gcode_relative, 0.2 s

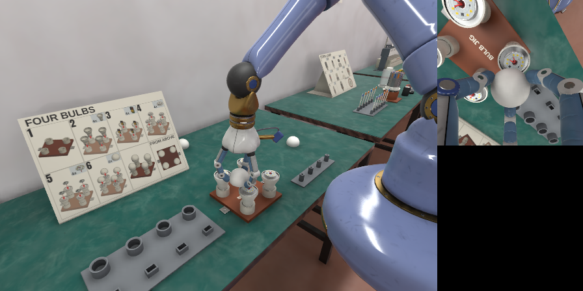R 413 -97 123, 1 0 -100, 25 97 0, 48, tips 0 -32 145, 28 16 146, -28 16 146. Base. Camera 348 415 491, 20 -86 -47, -98 -22 -2

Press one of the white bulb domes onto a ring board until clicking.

G91 G1 X-18.4 Y-0.9 Z-1.7 A0.0 B0.0 C0.0 S33.2
